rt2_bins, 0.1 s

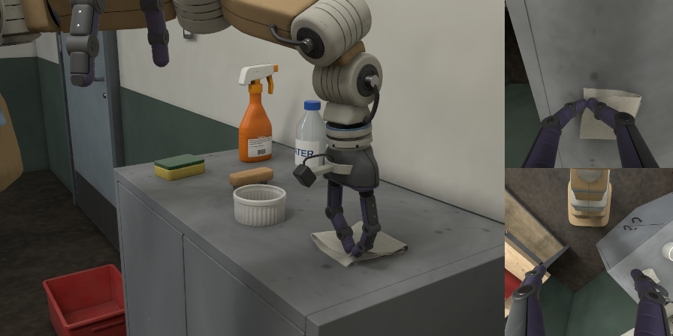R 346 13 307, 0 0 -100, 0 100 0, 126, tips 0 -74 146, 0 74 147. L 535 288 29, 7 7 -99, -73 69 0, 0, tips 0 5 147, 0 -10 148. Camera 561 -423 349, -22 93 -28, 97 23 0

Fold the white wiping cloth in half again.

0 128 128 128 128 128 128 0 128 128 128 128 128 128 128 128 128 128 128 128 221 128 143 130 128 114 130
